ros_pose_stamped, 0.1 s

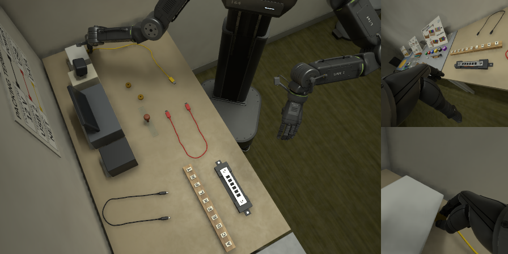R 136 -735 46, 15 -20 -97, -82 -58 -1, 12, tips 13 25 105, 17 49 106, 5 50 104, -9 36 47, -18 35 43. L 445 189 253, 0 0 -100, -100 0 0, 81, tips 13 10 103, 18 -89 104, 3 -89 105, -11 -90 102, -24 -88 86. Base. Camera 958 -38 1198, -41 -9 -91, -23 97 1
right_pose: {position: {x: 0.1361, y: -0.7354, z: 0.0459}, orientation: {x: 0.882, y: -0.456, z: 0.111, w: 0.054}}
right_gripper: {position: 0.0115}
right_thumb: {thumb_x: 0.0135, thumb_y: 0.0250, thumb_z: 0.1047}
right_index: {index_x: 0.0173, index_y: 0.0485, index_z: 0.1059}
right_middle: {middle_x: 0.0048, middle_y: 0.0498, middle_z: 0.1045}
right_ring: {ring_x: -0.0085, ring_y: 0.0358, ring_z: 0.0472}
right_little: {little_x: -0.0182, little_y: 0.0349, little_z: 0.0426}
left_pose: {position: {x: 0.4452, y: 0.1885, z: 0.2531}, orientation: {x: 0.707, y: -0.707, z: -0.001, w: 0.001}}
left_gripper: {position: 0.0806}
left_thumb: {thumb_x: 0.0126, thumb_y: 0.0103, thumb_z: 0.1033}
left_index: {index_x: 0.0177, index_y: -0.0890, index_z: 0.1043}
left_middle: {middle_x: 0.0033, middle_y: -0.0895, middle_z: 0.1053}
left_ring: {ring_x: -0.0106, ring_y: -0.0901, ring_z: 0.1021}
left_little: {little_x: -0.0237, little_y: -0.0878, little_z: 0.0858}
base: {forward: 0.0000, left: 0.0000, turn_left: 0.000}

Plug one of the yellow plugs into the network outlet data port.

right_pose: {position: {x: 0.1339, y: -0.7330, z: 0.0442}, orientation: {x: 0.881, y: -0.457, z: 0.109, w: 0.053}}
right_gripper: {position: 0.0004}
right_thumb: {thumb_x: 0.0181, thumb_y: 0.0501, thumb_z: 0.0947}
right_index: {index_x: 0.0165, index_y: 0.0331, index_z: 0.0993}
right_middle: {middle_x: 0.0046, middle_y: 0.0405, middle_z: 0.1001}
right_ring: {ring_x: -0.0086, ring_y: 0.0360, ring_z: 0.0472}
right_little: {little_x: -0.0179, little_y: 0.0349, little_z: 0.0425}
left_pose: {position: {x: 0.4447, y: 0.1886, z: 0.2533}, orientation: {x: 0.707, y: -0.707, z: -0.001, w: 0.001}}
base: {forward: 0.0001, left: -0.0001, turn_left: -0.001}
